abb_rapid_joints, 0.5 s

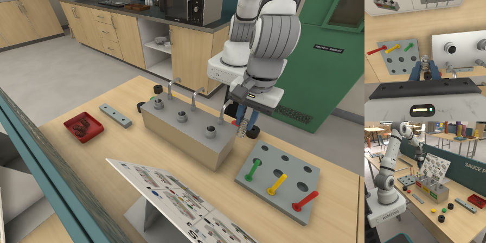R joints -27 30 100 1 51 27, 541 248 228, -1 1 -100, 0 -100 -1, 23. Torso joints 580. Base. Camera 903 322 556, -55 -46 -70, -63 78 -2
MoveAbsJ [-27.1,30.0,99.7,0.6,50.5,27.0], vmax, fine, tool0;
g_MoveTo 23.2;
Set_torso [580.2];
Set_base [0.0,0.0,0.0];

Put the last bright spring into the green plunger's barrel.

MoveAbsJ [-14.6,25.5,106.3,0.2,48.4,14.7], vmax, fine, tool0;
g_MoveTo 15.3;
